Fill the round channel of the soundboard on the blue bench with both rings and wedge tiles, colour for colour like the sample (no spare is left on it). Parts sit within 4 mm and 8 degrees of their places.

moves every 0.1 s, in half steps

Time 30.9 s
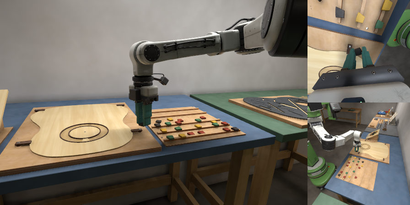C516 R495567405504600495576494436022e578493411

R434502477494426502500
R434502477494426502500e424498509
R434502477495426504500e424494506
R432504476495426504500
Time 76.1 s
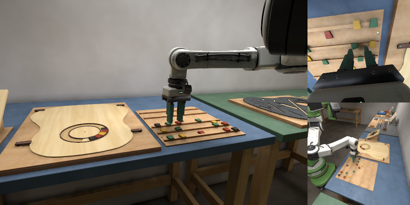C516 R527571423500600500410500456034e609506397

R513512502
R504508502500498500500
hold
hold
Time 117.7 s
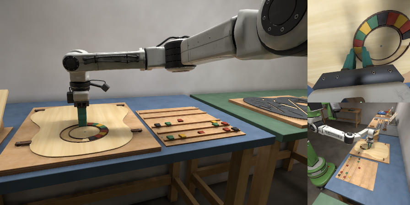C516 R439576419500600501537501407022e524509405

R500500500500500500512
hold
hold
hold
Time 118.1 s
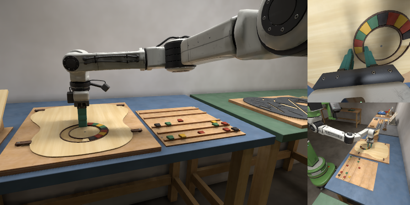C516 R439576419500600500536501407034e524509405

hold
R500498500
R500490500
R504480502
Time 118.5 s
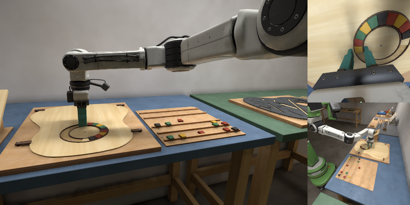C516 R439575419500600501537501407034e524509405

R524474503
R546474505e548484520
R573476509e576486525
R595480514e597490525
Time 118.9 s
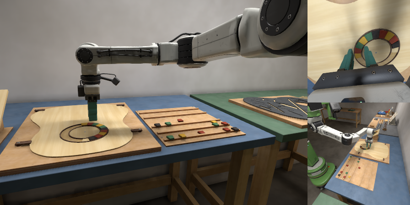C516 R451569421499600501537501407034e534506409

R614486517e615496521
R622490517e617498514
R624492516e617498506
R624494516e618496497
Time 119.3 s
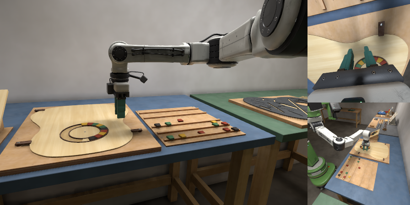C516 R477567425499600501536501407034e559505412

R624494516
R623492519
R622494520
R623496519e605488469
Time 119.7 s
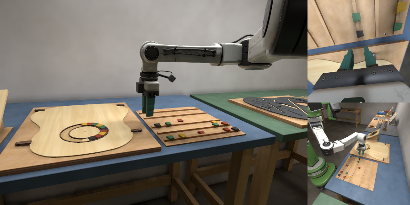C516 R503566429499600501537501407034e584505408

R623498519
R623500519
R622504517
R624502516e590490445
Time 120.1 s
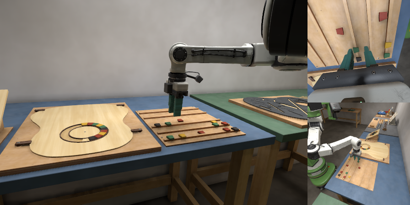C516 R530567433499600501537501407034e606504399

R625502515499498498500
R626504516
R625506518
R620508519e557490444
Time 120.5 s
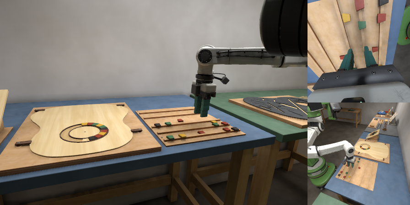C516 R556568437500600500537500407034e623503386

R609510518
R598512517
R578514512
R559514508
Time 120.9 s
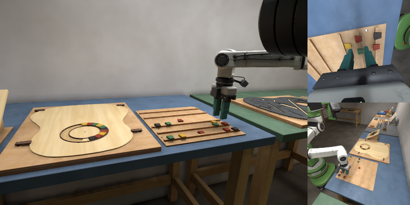C516 R576570440500600500537500407034e632502376

R538512505
R521510503
R508508501
hold
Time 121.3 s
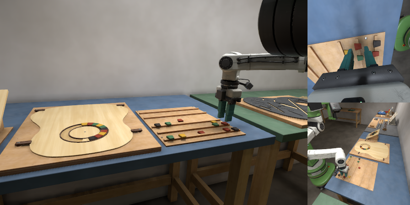C516 R580573440500600500537500407034e633503373

hold
R500500500
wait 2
R498512501
R498524501
R498524501500502500500
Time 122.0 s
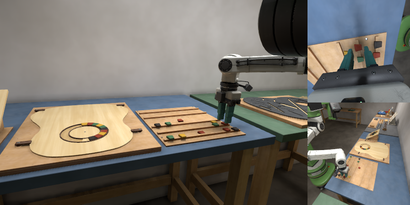C516 R580575441500600500537500407034e633505374

R501514502
R500506500
hold
hold
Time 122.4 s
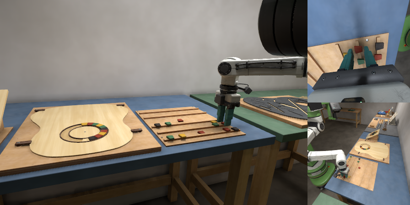C516 R580577441500600500536500407034e632507374

R500498500500500500479
hold
hold
R500500500
hold
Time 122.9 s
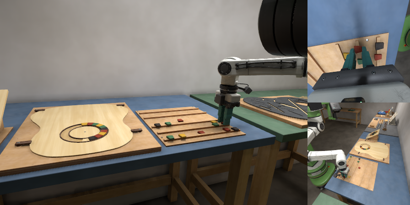C516 R580577441500600500536500407022e632506374

hold
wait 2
R497490500
R493480498e500482506
R475476495500496500500
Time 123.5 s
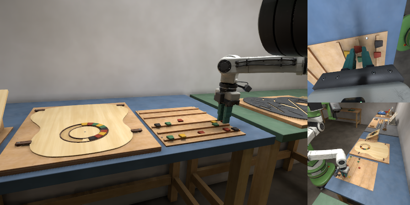C516 R578575441500600500537500407022e632505374

R452478493501494502500
R428480490501492502500
R409482485501492502500
R388484482501492502500e456500550
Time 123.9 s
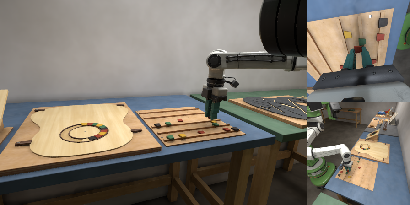C516 R565571438499600501541501409022e628504380

R374486481501492502500e444498561
R371490478501492502500e437502561
R373492476501492502500e430508559
R371492478503492503500e421508559
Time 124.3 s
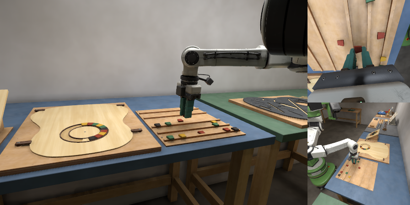C516 R538569434498600502547502412022e615504393

R370494479503492503500e413508558
R371494478501494502500e407504555
R373494476501494502500
R374496478501492502500
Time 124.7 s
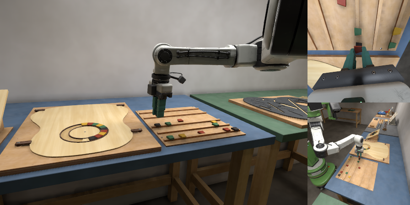C516 R507567428497600503552504415022e595505404

R373498479503492503500
R371500478504492502500e385500531
R373500476504492502500e382498524
R371502478501492502500e379498515
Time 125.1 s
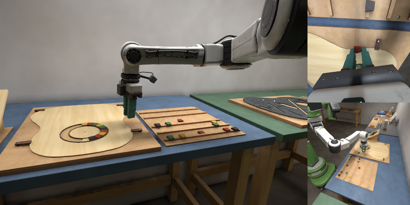C516 R479567424496600505557506418022e570506411

R371504478501492502500
R371506478503492503500
R374508478503492503500
R385510482503492503500e389498484
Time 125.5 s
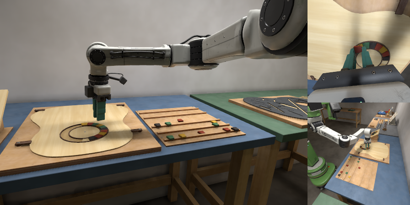C516 R452569419495600505562507421022e543507411

R399508486504494502500
R423508489504494502500
R443510491503492503500
R463510497503492503500
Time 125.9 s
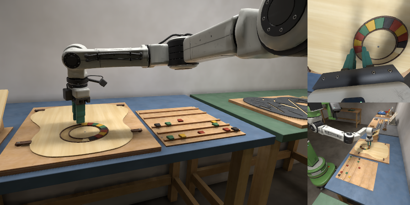C516 R436572416494600507565509425022e526507406

R477508498503492503500
R489506499
hold
R500500500
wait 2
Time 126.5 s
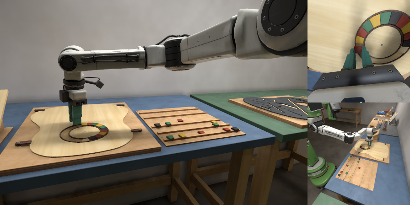C516 R434573416493599508567511427022e524508405

R500506497
R500512497
R500512497
R502508499502502499500
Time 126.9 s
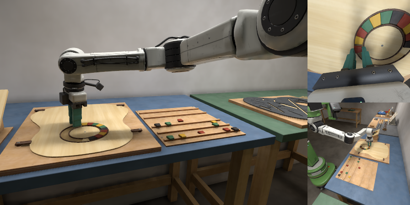C516 R434575416493599508567511427022e524509405

R503506497502504499500
R506502498499506498500
R507502499495506497500
R506502500491506492500
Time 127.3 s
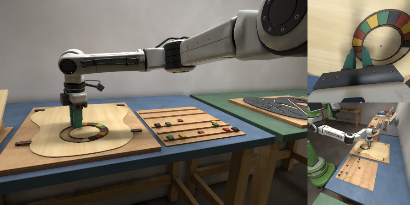C516 R435576415495600506564508424022e524510405

R501502502491504492500
R498502501492502494500
hold
R500500500499500498500
